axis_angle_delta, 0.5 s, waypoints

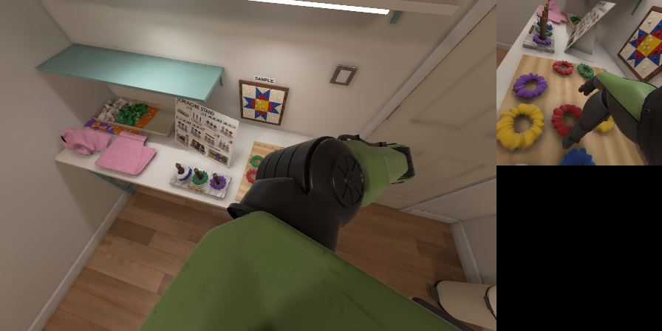R 81 -495 840, 5 21 -98, 98 -21 0, 96, tips 15 -12 123, 24 105 125, 6 106 126, -10 40 66. Base. Head -58 60. Camera 85 -57 1640, 26 -42 -87, -85 -53 0

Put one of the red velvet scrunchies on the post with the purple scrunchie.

position: 0.0 0.1 -5.4; rotation: 0.00 0.00 -1.00 14.6; thumb: 0.0 0.0 0.0; index: 0.0 0.2 0.0; middle: 0.0 0.0 0.0; ring: 0.0 0.0 -0.1
